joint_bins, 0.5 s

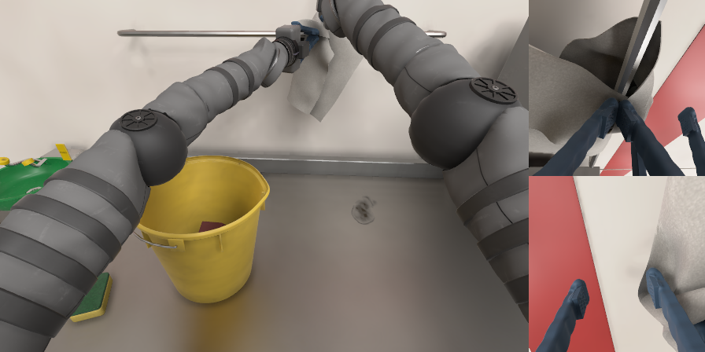R joints 110 -2 -86 17 -152 29 -44, 933 -121 603, 100 -1 10, 10 1 -100, 72. L joints 104 -5 -96 24 -129 0 141, 905 -82 517, 86 -49 16, -14 8 99, 0. Head 3 33. Camera 108 5 567, 84 5 -55, 6 -100 0

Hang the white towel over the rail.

146 158 72 194 125 154 181 148 129 126 119 125 133 125 133 0 128 128
